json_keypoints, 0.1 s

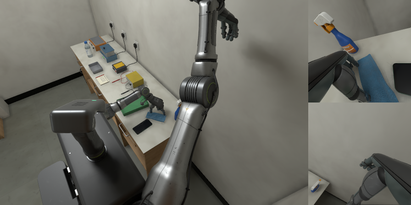R 699 122 1627, 0 0 -100, 100 0 0, 114, tips 18 -13 147, 25 124 148, 5 125 149, -15 125 145, -33 123 122. L 593 436 868, -1 1 -100, -67 74 1, 65, tips 18 0 149, 17 -114 150, 8 -52 86, -12 -48 76, -26 -47 69. Camera 76 -340 2038, 35 57 -74, 83 -56 -3
{"right": {"points": [699.4, 121.9, 1747.3, 632.0, 121.6, 1627.4, 766.2, 121.7, 1627.1], "thumb": [17.7, -12.7, 147.0], "index": [25.1, 124.1, 148.4], "middle": [4.7, 124.6, 149.1], "ring": [-14.9, 125.1, 144.7], "little": [-33.4, 123.0, 122.4]}, "left": {"points": [593.9, 435.3, 988.1, 564.3, 467.6, 868.6, 621.5, 404.6, 867.7], "thumb": [17.7, 0.3, 148.6], "index": [17.4, -113.6, 150.0], "middle": [7.7, -51.5, 85.9], "ring": [-11.7, -47.7, 76.2], "little": [-25.6, -46.6, 68.9]}}

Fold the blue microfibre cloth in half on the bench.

{"right": {"points": [699.5, 122.1, 1747.3, 632.1, 121.8, 1627.5, 766.3, 121.8, 1627.2], "thumb": [17.7, -12.6, 147.0]}, "left": {"points": [593.6, 435.7, 986.6, 560.0, 472.2, 867.2, 624.9, 400.9, 866.0], "thumb": [17.7, 9.3, 147.6], "index": [18.4, -119.6, 149.0], "middle": [7.7, -51.7, 87.9], "ring": [-11.8, -47.7, 78.1], "little": [-25.4, -46.6, 70.5]}}
